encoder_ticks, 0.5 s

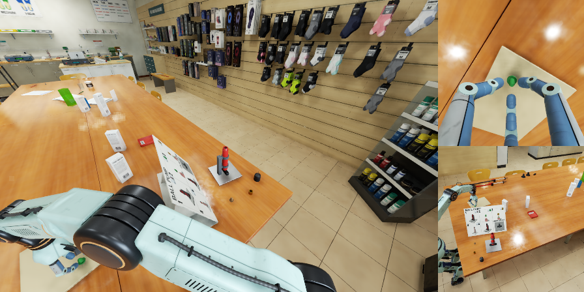R joints -38 49 54 -8 68 -57, 501 402 48, 0 0 -100, -13 99 0, 29, tips 0 -23 146, 20 11 147, -19 12 146. Torso joints 155. Base. Camera 48 152 650, 61 -53 -59, -66 -75 0
1615,2609,2663,1960,2822,1400,29,0,-23,146,20,11,147,-19,12,146,155,0,0,2048

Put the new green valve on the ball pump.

1617,2619,2674,1959,2800,1401,30,0,-23,146,20,11,146,-19,12,146,155,0,0,2048
